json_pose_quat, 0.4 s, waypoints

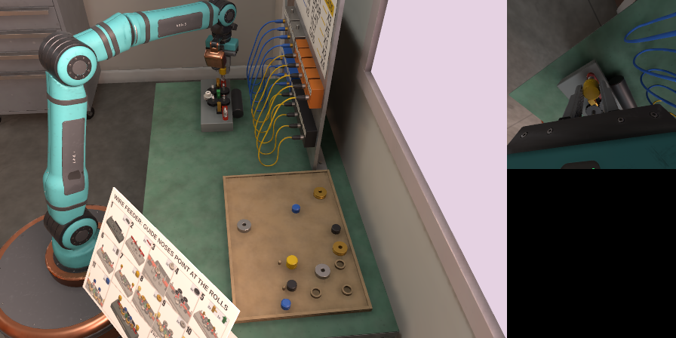R 734 229 103, 0 0 -100, 77 -64 0, 29. Base. Camera 192 -1101 1018, 32 63 -71, 90 -44 2
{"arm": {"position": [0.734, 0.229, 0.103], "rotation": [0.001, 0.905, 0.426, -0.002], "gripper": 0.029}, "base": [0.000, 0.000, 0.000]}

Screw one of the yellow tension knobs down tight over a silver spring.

{"arm": {"position": [0.734, 0.229, 0.104], "rotation": [0.001, 0.907, 0.422, -0.002], "gripper": 0.044}}
